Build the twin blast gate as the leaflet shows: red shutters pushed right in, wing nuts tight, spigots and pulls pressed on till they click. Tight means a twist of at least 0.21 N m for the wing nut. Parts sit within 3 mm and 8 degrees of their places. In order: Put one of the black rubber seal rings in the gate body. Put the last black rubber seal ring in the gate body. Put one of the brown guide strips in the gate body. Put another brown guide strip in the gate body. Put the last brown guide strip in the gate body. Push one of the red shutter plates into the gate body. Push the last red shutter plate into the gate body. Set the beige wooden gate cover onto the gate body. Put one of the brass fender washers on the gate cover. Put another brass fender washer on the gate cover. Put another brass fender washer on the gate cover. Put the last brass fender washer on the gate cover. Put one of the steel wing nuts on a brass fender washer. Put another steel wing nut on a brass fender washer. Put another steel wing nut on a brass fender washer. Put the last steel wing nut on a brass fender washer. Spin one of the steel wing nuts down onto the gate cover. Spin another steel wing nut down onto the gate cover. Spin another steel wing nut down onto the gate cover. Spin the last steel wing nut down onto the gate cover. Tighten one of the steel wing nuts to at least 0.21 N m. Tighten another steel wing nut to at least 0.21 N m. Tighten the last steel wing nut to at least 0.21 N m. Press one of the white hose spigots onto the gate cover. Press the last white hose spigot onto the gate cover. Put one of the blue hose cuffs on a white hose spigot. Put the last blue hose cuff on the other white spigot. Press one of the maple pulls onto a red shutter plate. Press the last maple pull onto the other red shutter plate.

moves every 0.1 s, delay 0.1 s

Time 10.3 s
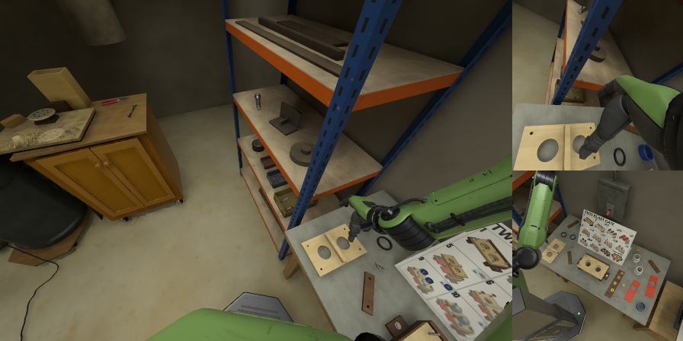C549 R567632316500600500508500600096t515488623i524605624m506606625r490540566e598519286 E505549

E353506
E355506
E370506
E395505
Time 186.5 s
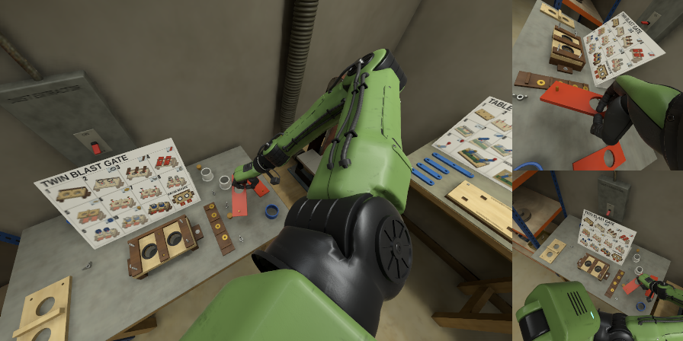C551 R487647344498600502400497507000t517536606i519554608m507545563r490543556e559544343 E451552

R500499499500512501500
R501499499500512501500t502508497i502491494
R501498499500512501500
R501498499500510500500
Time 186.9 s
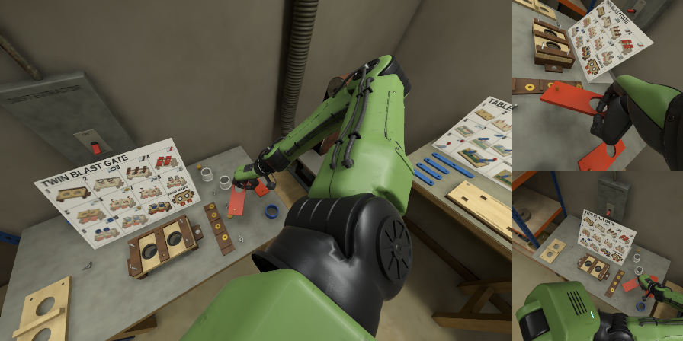C551 R487647344497600502403497525000t517536606i519554608m507545563r490543556e563546342 E451552

R501499499500508500500
R501499499500506501500
hold
hold
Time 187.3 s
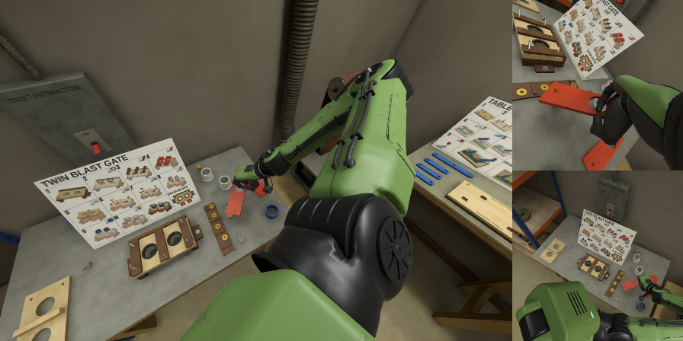C551 R488646344497600503407496537000t518536606i520554608m507545563r490543556e565548341 E451552

hold
hold
B500500502
B500500510
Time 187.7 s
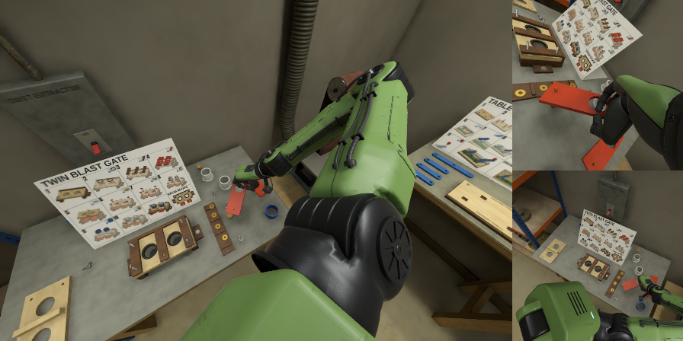C551 R488646344496600503407496538000t518536606i520554608m507545563r490543556e565548340 E451552

B500500522
B500500534
R498499500 B500500545
B500500554
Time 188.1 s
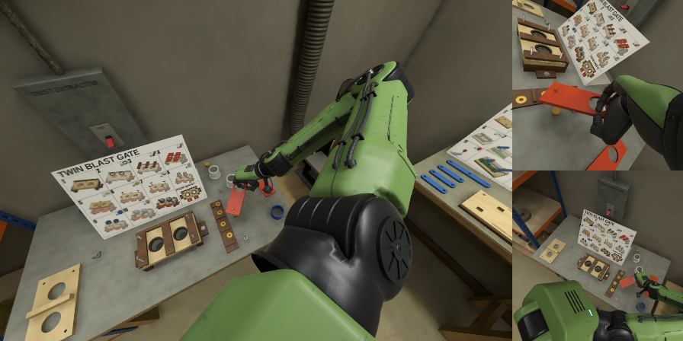C551 R488646344496600503407495538000t518536606i520554608m507545563r490543556e565548340 E451552

B500500562
B500500569
B500500575
B500500578
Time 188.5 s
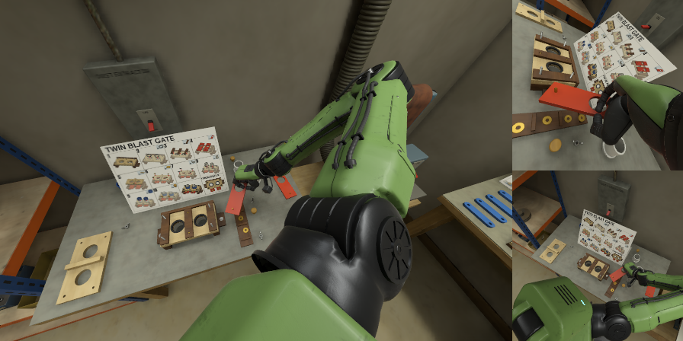C551 R488646344496600503407496538000t518536606i520554608m507545563r490543556e568548339 E451552

Rt503508497 B500500580
B500500579
B500500577
B500500574
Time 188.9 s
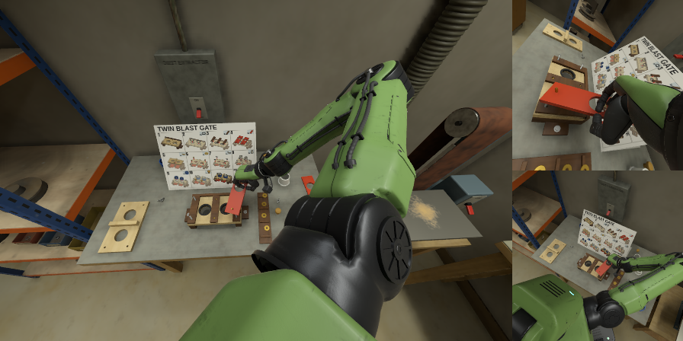C551 R488646344496600503407496538000t518536606i520554608m507545563r490543556e565547340 E451552

B500500570
B500500563
B500500554
B500500544
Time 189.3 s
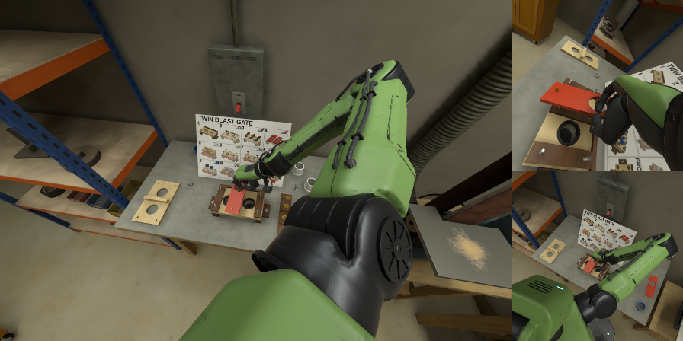C551 R488646344497600503407496538000t519536606i520554608m507545563r490543556e567547339 E451552

B500500534
B500500523
B500500511
R501500500
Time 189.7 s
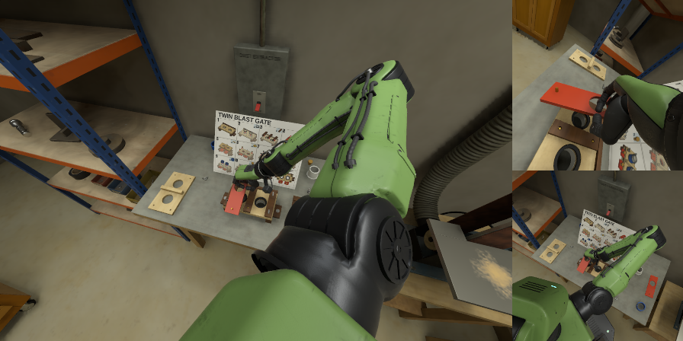C551 R488646344497600503407496538000t519536606i520554608m507545563r490543556e565547340 E451552

hold
hold
hold
hold
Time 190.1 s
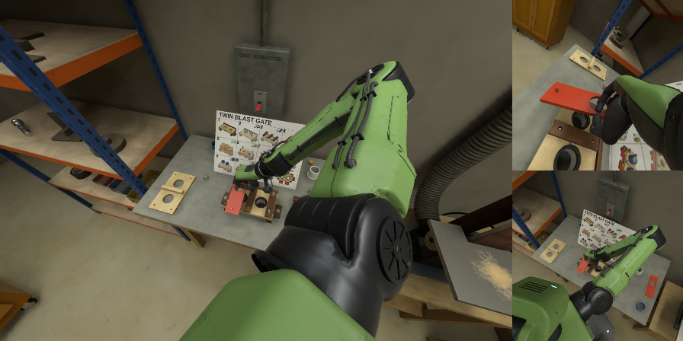C551 R488646344496600503407496538000t519536606i520554608m507545563r490543556e565548340 E451552

R500501500
R500506500e500507500
R500515499e500515500
R499521499e499521500
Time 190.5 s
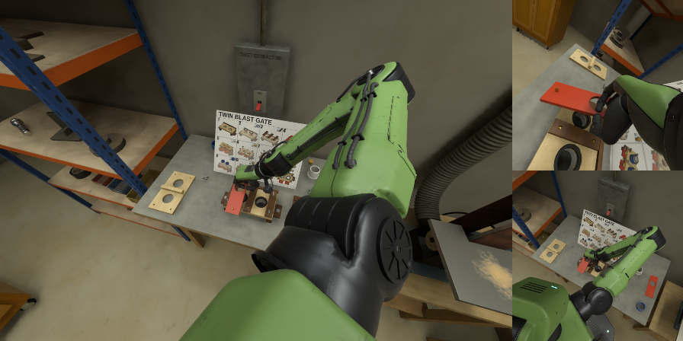C551 R488646344496600503407496537000t519536606i520554608m507545563r490543556e565547340 E451552

R499522500e499521501
R499518500e499518501
R499510500e499510500
hold
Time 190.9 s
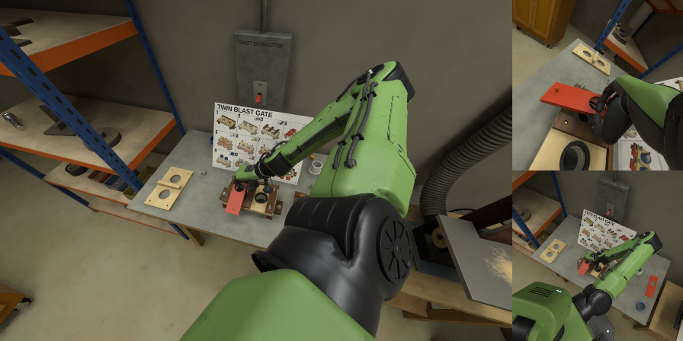C551 R488646344497600503407496538000t519536606i520554608m507545563r490543556e565547340 E451552

hold
hold
hold
R500501500
R500506500e500506500
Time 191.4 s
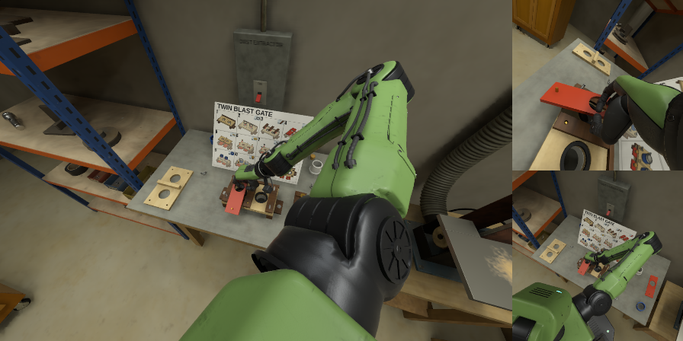C551 R488646344496600503407496537000t519536606i520554608m507545563r490543556e565548341 E451552

R500512499e500513500
R500516499e500516500
R499513500e499513500
Rt502508495
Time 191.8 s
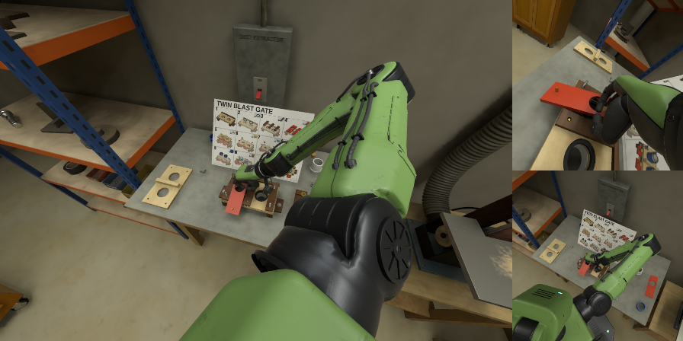C551 R488646344496600503407496538000t519536606i520554608m507545563r490543556e565548340 E451552

hold
hold
hold
hold
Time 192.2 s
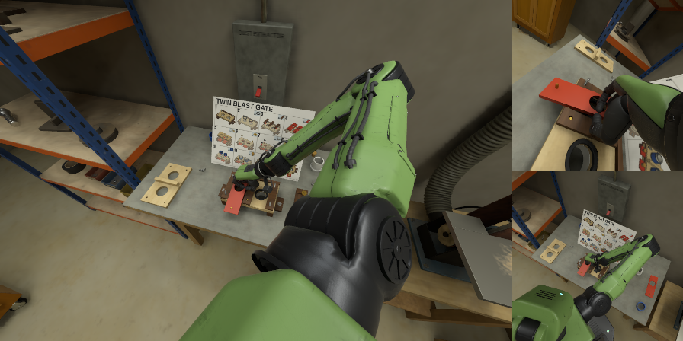C551 R488646344496600503407496537000t519536606i520554608m507545563r490543556e565548341 E451552

R501501500
R501501500
hold
hold
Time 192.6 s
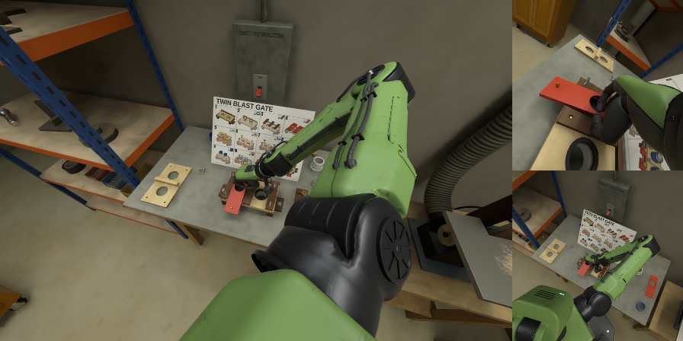C551 R488646344496600503407496537000t519536606i520554608m507545563r490543556e565548340 E451552

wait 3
R500501500
R500504500e500504500
R500506500e500506500
R500505500e500505500
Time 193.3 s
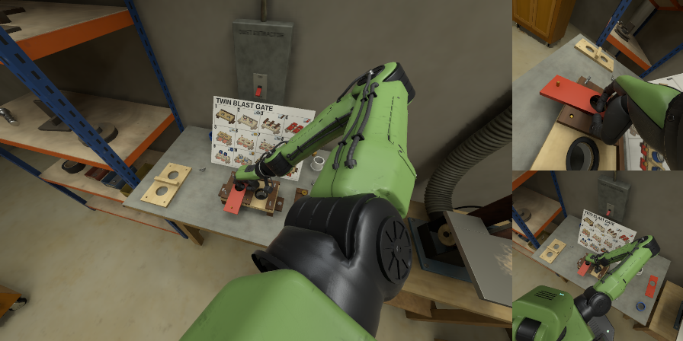C551 R488647344496600503407496537000t519536606i520554608m507545563r490543556e565548340 E451552

hold
hold
R499499500499500500500
R498499501
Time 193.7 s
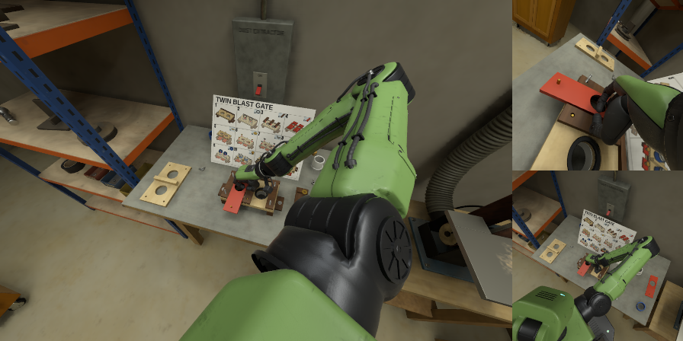C551 R488647344496600503407496537000t519536606i520554608m507545563r490543556e565548340 E451552

R499500501499500500500
hold
hold
hold
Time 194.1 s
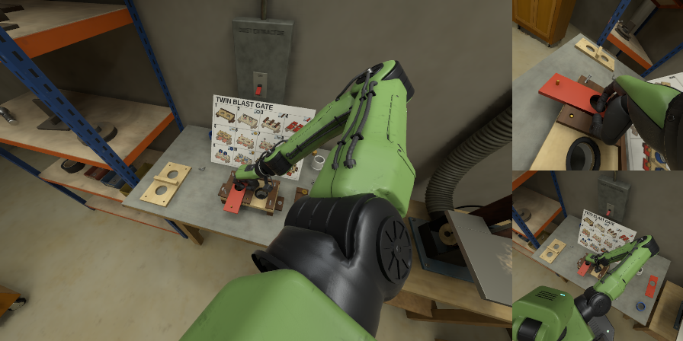C551 R488647344496600501407496537000t519536606i520554608m507545563r490543556e564547341 E451552

hold
Rt501505498i500496497
Rt500501500i500499500
Rt500498500i500501500
Rt500497500i500503500
Rt500496500i500504500
